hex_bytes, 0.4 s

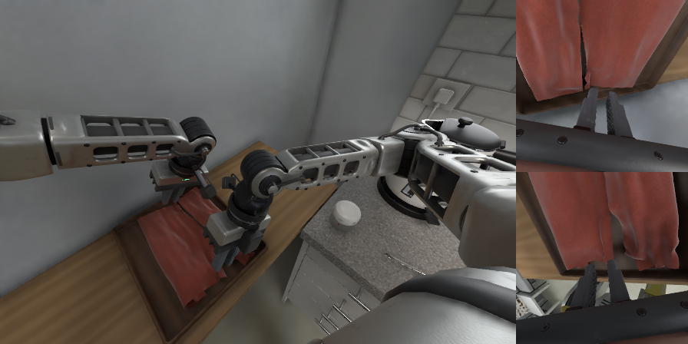R -70 395 145, -37 88 -31, 68 48 55, 17. L -226 394 301, -51 86 -5, -68 -44 -58, 14. Base. Head -22 45. Camera 449, 0 71 71, 100 0 0

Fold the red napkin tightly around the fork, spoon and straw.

7FE70B85951483779FD237EE8CC84AA5B7766D0D57800800800800800
